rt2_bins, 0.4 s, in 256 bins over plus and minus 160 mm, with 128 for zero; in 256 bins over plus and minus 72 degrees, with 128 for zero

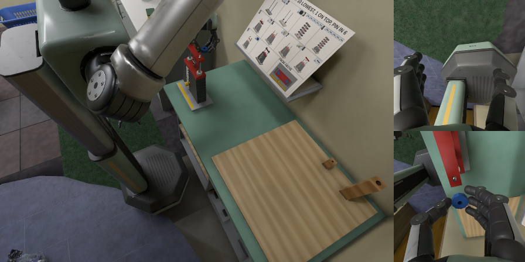R 433 64 1198, -1 -7 -100, 99 -15 0, 28, tips 0 -23 145, 23 18 146, 0 23 147, -23 18 146. L -22 364 471, -17 -12 -98, 96 -25 -13, 126, tips 0 76 145, 23 -74 147, 0 -74 147, -23 -74 147. Base. Camera 95 -561 1701, 23 45 -86, 91 -42 2

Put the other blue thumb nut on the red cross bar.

0 126 139 117 128 126 129 228 128 128 128 128 128 128 128 128 128 128 128 128 128 128 128 128 128 128 0 128 128 128 128 128 128 128 128 128 128 128 128 128 128 128
